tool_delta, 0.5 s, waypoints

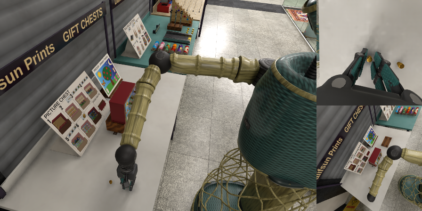R -92 960 514, 1 100 0, -97 1 23, 21. Base. Camera 987, 3 66 75, 100 -5 0

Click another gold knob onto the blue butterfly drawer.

R500500503500500500479 B500500500
